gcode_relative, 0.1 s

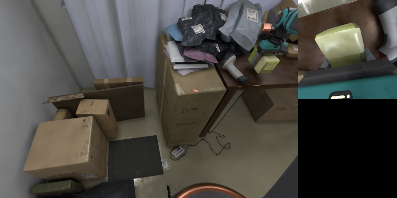R 802 -347 811, 0 0 -100, 0 100 0, 70. Camera 181 295 1335, 61 -3 -79, -6 -100 -1

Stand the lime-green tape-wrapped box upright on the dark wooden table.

G91 G1 X0.7 Y0.5 Z-3.3 A0.0 B0.0 C0.0 S59.8
